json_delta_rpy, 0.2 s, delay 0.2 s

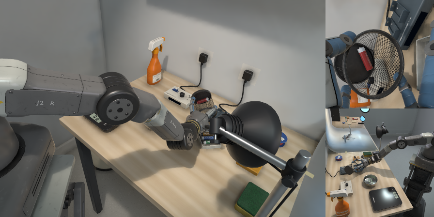R 348 -561 820, 78 -58 -23, 16 54 -82, 71, tips 0 -46 123, 84 0 118, 0 38 122, -76 0 122. Camera -284 -302 1357, 78 -11 -62, -9 -99 7

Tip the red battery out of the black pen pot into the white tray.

{"arm": {"position": {"x": -0.5, "y": -0.5, "z": 2.2}, "rotation": {"roll": -0.1, "pitch": -2.1, "yaw": 0.0}, "grip": 0.45}}
